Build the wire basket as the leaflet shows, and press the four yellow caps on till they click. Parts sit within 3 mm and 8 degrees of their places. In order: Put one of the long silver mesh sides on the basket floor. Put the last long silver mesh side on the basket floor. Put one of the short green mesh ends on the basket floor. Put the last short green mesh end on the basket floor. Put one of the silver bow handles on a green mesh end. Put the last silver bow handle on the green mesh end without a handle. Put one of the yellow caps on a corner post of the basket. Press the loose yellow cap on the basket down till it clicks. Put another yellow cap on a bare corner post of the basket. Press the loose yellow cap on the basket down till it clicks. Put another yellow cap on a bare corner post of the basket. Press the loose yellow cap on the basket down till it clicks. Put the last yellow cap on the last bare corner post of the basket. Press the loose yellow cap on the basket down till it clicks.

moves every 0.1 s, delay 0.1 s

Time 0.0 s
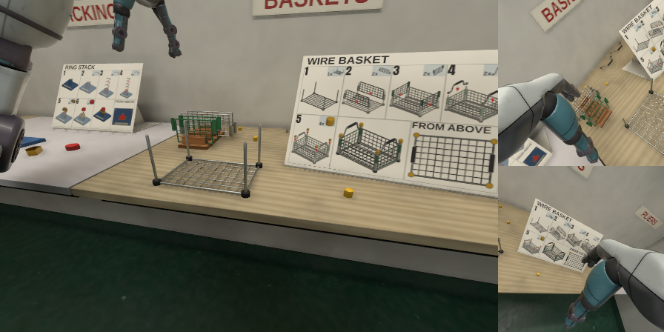C524 R563475300500600500559500581119t521487652i530630654m506630655e627477220 L443483396500600500441500419119t521514652i530370654m506370654e378524342 E536525

hold
R500499500 L500499500
R500495499e499496500 L499495499e501497501
R499491499e499492499 L499491499e501492500
R499486499e498488498 L499486499e500487499
R499483499e498485498 L499483499e500484498
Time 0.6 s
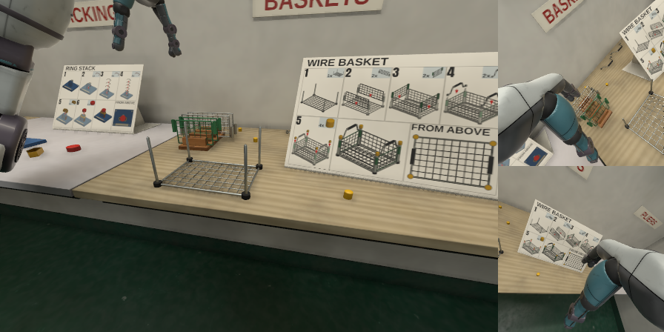C524 R563475301500600500559500581119t521487652i530630654m506630655e627477220 L443483396500600500441500419119t521514652i530370654m506370654e379525343 E536525

R499479499e497481498 L500479499e501480498
R499476499e496479498 L500476499e502478499
R499475499e496480499 L500474499501500500500e504477500
R500476499e496480499 L500476499e503478499
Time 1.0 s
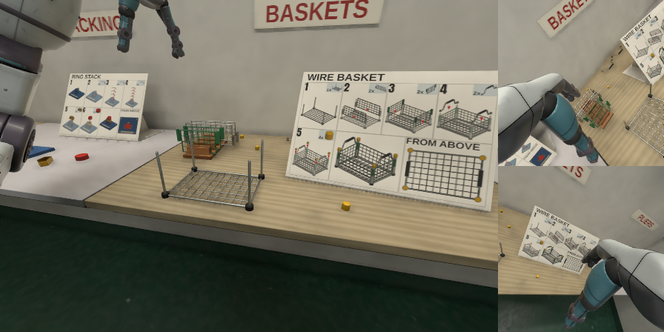C524 R565475303500600500559500581119t521487652i530630654m506630655e627479222 L444483398500600500441500419119t521514652i530370654m506370654e381525345 E536525

R500479500501500499500e497481498 L500479500e501479498
R500480500e498482498 L499480500e501480498
R500479500e497481498 L500479500e501479498
R500480500e498481498 L500480500e501480498
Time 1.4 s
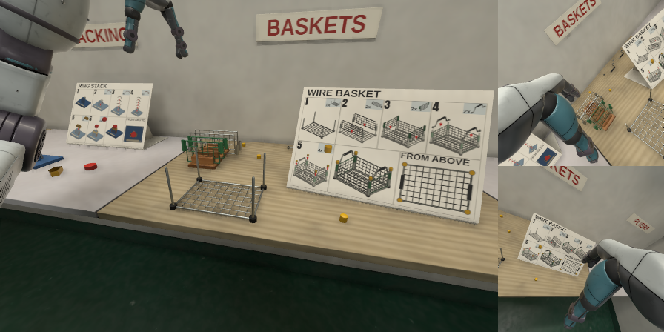C524 R566475305501600501559499581119t521487652i530630654m506630655e628480224 L446484401500600501441501419119t521514652i530370654m506370654e384526347 E536525

R500480500e498481498 L500480500e501480498
R500479500e497480498 L500479500e501479498
R500480500e497481498 L500479500e501479498
R500481500e498482498 L500480500e501480498
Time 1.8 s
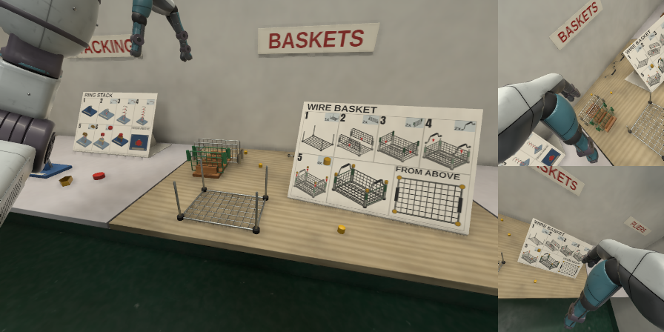C524 R568477308501600501559499581119t521487652i530630654m506630655e629483226 L448485403500600501441501419119t521514652i530370654m506370654e387528349 E536525

R501479501e498481498 L501479500e501479498
R501477501e497480498 L501478500e502478498
R500480500e498482499 L500480500e501481499
R500481500e498482499 L500480501e501481499
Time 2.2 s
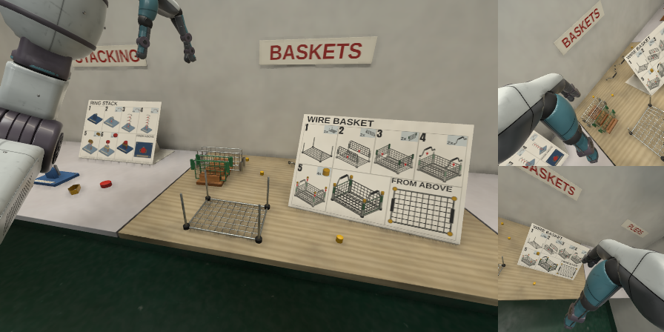C524 R570478311501600500559499581119t521487652i530630654m506630655e629484228 L450486406500600501441501419119t521514652i530370654m506370654e389529351 E536525

R500478500500500500500e497480498 L500478501e501478498
R500480500e498481498 L500480500e501480498
R500480500e498481498 L500480500e501481499
R500479501e497480499 L501479500e501479499
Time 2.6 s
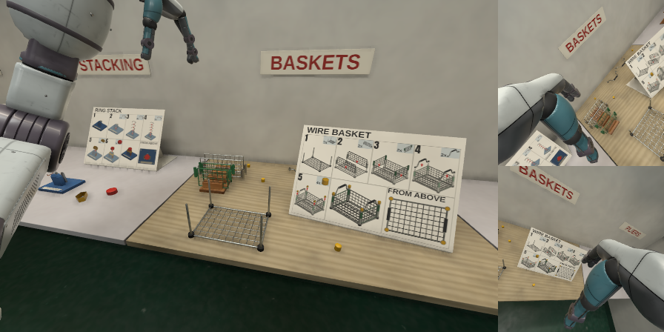C524 R572479313501600500559499581119t521487652i530630654m506630655e630486229 L452487408500600501441501419119t521514652i530370654m506370654e391529352 E536525

R500480501e498481499 L501480500e501479499
R500478500e498480499 L500478500e501478499
R500477500e498479498 L500478501e501478499
R500477500e497479498 L500477500e501477499
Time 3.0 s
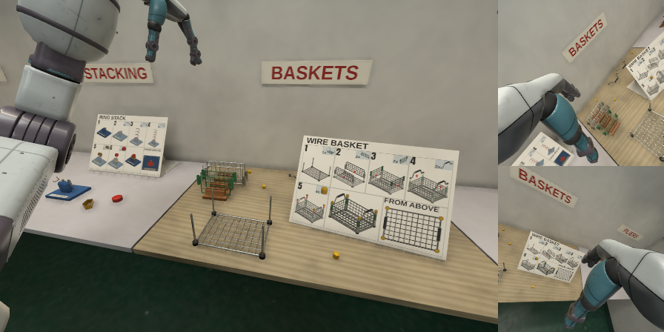C524 R573479315501600500559499581119t521487652i530630654m506630655e630487230 L453488410500600501441501419119t521514652i530370654m506370654e393530354 E536525

R500479500e498481499 L500479500e501479499
R500479500e498481499 L500479500e501479499
R501478501e498480499 L500478501e501478499
R501479501e498480499 L500479501e501478499
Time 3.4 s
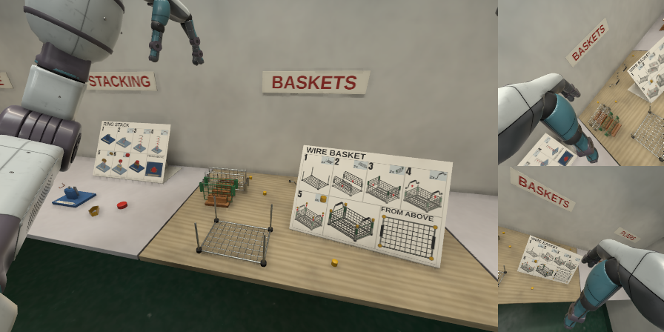C524 R574479316501600500559499581119t521487652i530630654m506630655e630488232 L455488412500600501441501419119t521514652i530370654m506370654e395530355 E536525

R500478500e498479499 L501478500e501478499
R500479500e498480498 L501479500e500478498
R500482500e499482498 L500482500e499480498
R501487501e500485498 L500487501e497484497
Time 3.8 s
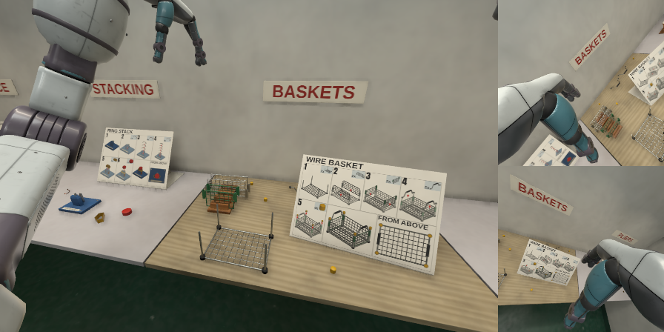C524 R576480319501600500559499581119t521487652i530630654m506630655e631489233 L456488414500600501441501419119t521514652i530370654m506370654e397530356 E536525

R500491501e500489499 L500490501e498488498
R501496501499500501500e500495500 L500495501499500500500e500493499
R501499501 L501499501
R501499501
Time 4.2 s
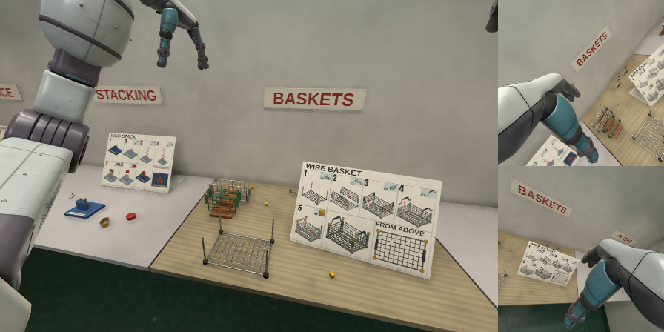C524 R577482320500600500559500581119t521487652i530630654m506630655e632491234 L457491416500600500441500419119t521514652i530370654m506370654e397532357 E536525

hold
hold
hold
hold
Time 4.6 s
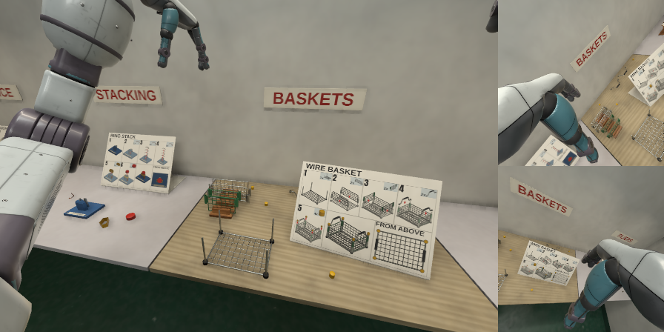C524 R578482321500600499559501581119t521487652i530630654m506630655e632491234 L457491416500600500441500419119t521514652i530370654m506370654e397532357 E536525

B502497502
B505493505
B509489509
B512486511
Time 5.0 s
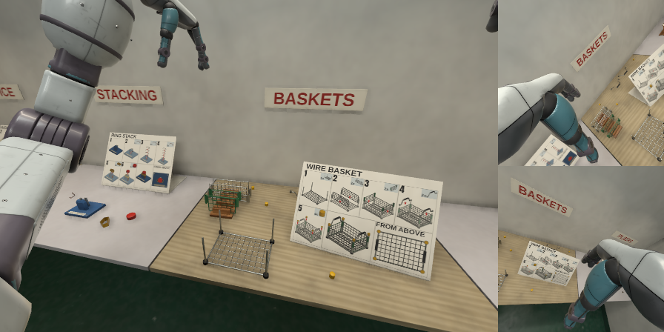C524 R577482321500600500559500581119t521487652i530630654m506630655e633491234 L457491416500600500441500419119t521514652i530370654m506370654e398532357 E536525

B515482514
B518478517
B520474520
R501500500 B523471522
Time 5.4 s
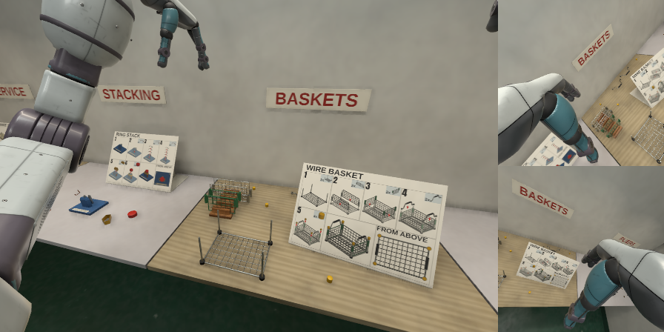C524 R578482320500600499559500581119t521487652i530630654m506630655e632491234 L457491416500600500441500419119t521514652i530370654m506370654e397532357 E536525

B525469524
B527467526
B529465528
B530463529
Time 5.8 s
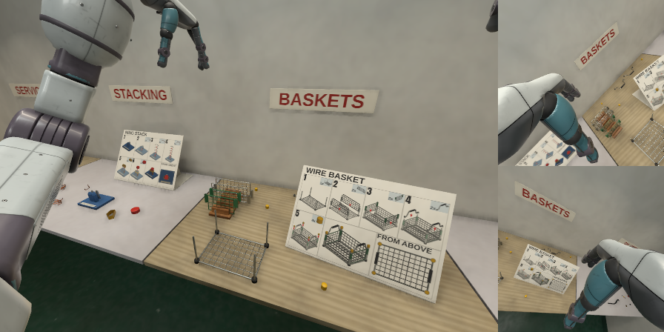C524 R578482321500600500559500581119t521487652i530630654m506630655e632491235 L457491416500600500441500419119t521514652i530370654m506370654e397532357 E536525

B531462530
B531462530
B532462531
B532462530
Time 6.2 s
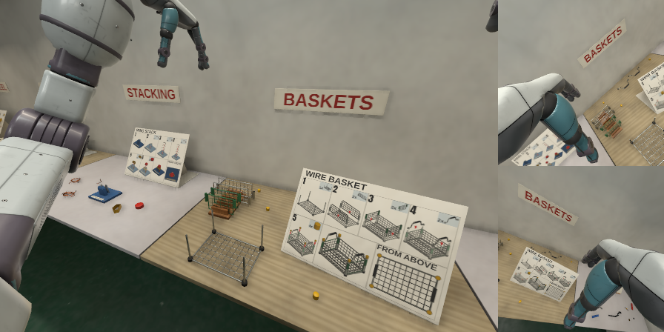C524 R577482321500600499559500581119t521487652i530630654m506630655e632491234 L457491416500600500441500419119t521514652i530370654m506370654e397532357 E536525

B531462530
B530463529
B529465528
B527467526
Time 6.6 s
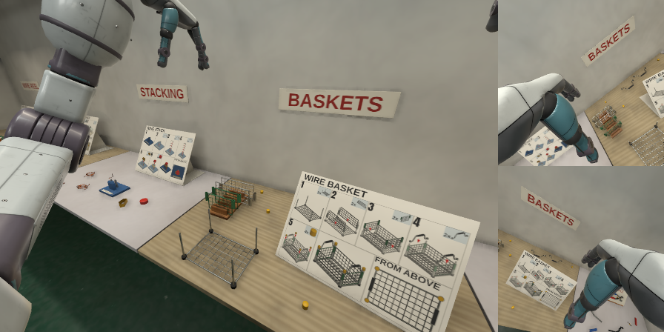C524 R578482321500600499559501581119t521487652i530630654m506630655e632491234 L457491416500600500441500419119t521514652i530370654m506370654e397532357 E536525

B525469524
B523471522
B521474520
B518478518
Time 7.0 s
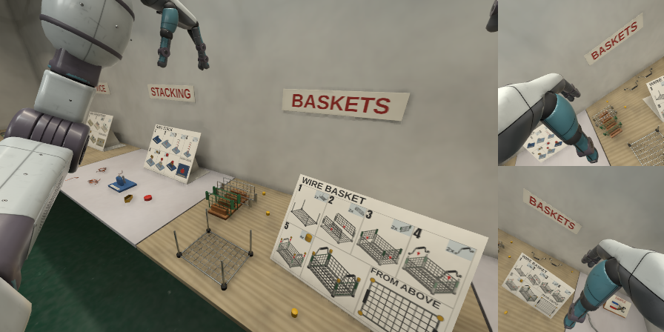C524 R578482321500600499559501581119t521487652i530630654m506630655e632491234 L457491416500600500441500419119t521514652i530370654m506370654e397532357 E536525

B515482515
B512485511
B508489508
B505493506
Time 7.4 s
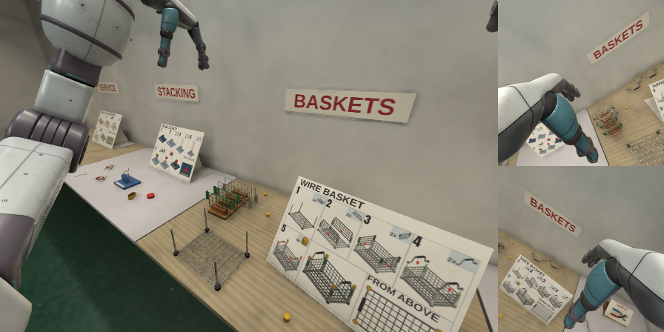C524 R578482320500600499559501581119t521487652i530630654m506630655e632491234 L457491416500600500441500419119t521514652i530370654m506370654e397532357 E536525

hold
hold
hold
hold
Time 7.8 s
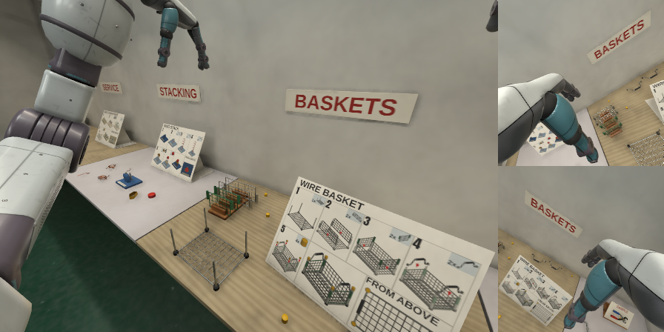C524 R578482320500600499559501581119t521487652i530630654m506630655e632491234 L457491416500600500441500419119t521514652i530370654m506370654e397532357 E536525

hold
hold
hold
hold
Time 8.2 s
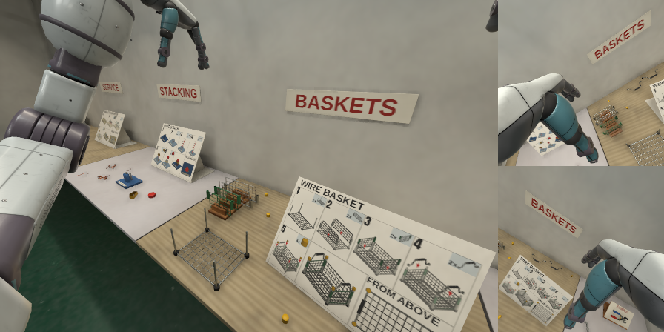C524 R577482321500600499559500581119t521487652i530630654m506630655e632491234 L457491416500600500441500419119t521514652i530370654m506370654e397532357 E536525

hold
L500501505t500499500i500501500m500502500
L501504510t500495501i500505501m500505500e497498498
L504513517t500492501i500508501m500508500e488497493
